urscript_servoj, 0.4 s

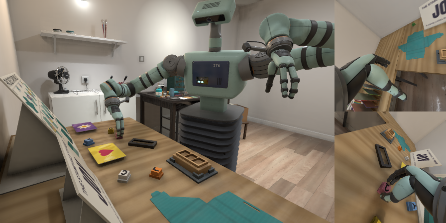R joints 33 56 -20 102 100 -79 -5, 501 -252 24, 0 0 -100, 54 84 0, 34, tips 13 16 104, 18 63 105, 4 63 105. L joints 73 90 -42 135 111 -118 128, 440 290 241, 0 0 -100, -90 -43 0, 81, tips 13 10 103, 18 -89 104, 3 -90 105. Torso joints 205. Base. Camera 992 272 290, -84 -49 -24, -51 86 3
servoj([0.5708, 0.9740, -0.3536, 1.7827, 1.7422, -1.3809, -0.0936]) # right
rq_move(147) # right
set_thumb([0.013, 0.016, 0.104]) # right
set_index([0.018, 0.063, 0.105]) # right
set_middle([0.004, 0.063, 0.105]) # right
servoj([1.2777, 1.5626, -0.7265, 2.3559, 1.9433, -2.0674, 2.2292]) # left
rq_move(0) # left
set_thumb([0.013, 0.010, 0.103]) # left
set_index([0.018, -0.089, 0.104]) # left
set_middle([0.003, -0.090, 0.105]) # left
set_torso([0.205])
set_base([0.000, 0.000, 0.0000])

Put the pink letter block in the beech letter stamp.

servoj([0.5675, 0.9699, -0.3556, 1.7810, 1.7344, -1.3761, -0.0973]) # right
rq_move(191) # right
set_thumb([0.013, 0.021, 0.104]) # right
set_index([0.018, 0.054, 0.105]) # right
set_middle([0.004, 0.054, 0.105]) # right
set_base([0.000, 0.000, 0.0001])
